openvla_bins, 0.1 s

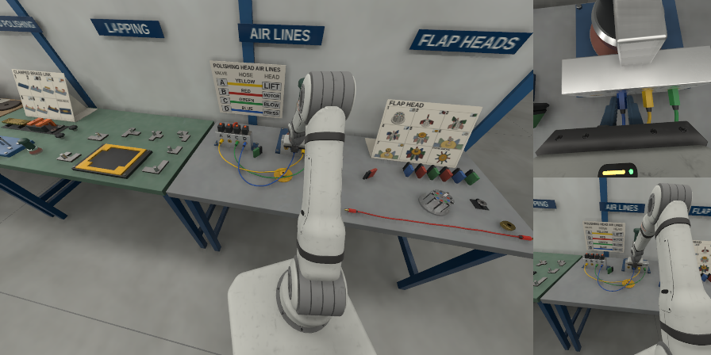R 149 -147 948, 9 24 97, 98 14 -13, 16. Base. Head -15 48. Camera 665, 0 -67 -74

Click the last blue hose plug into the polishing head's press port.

128 128 128 128 129 127 75 128 128 128 128 128
